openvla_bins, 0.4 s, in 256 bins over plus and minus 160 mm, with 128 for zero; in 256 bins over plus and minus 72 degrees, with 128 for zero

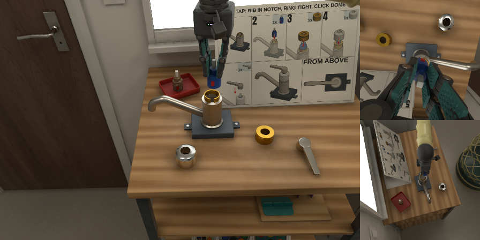R 82 -131 692, 8 73 68, -96 -12 24, 19. Camera 1450, -7 -72 -69

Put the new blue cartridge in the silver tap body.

126 137 150 127 113 113 0
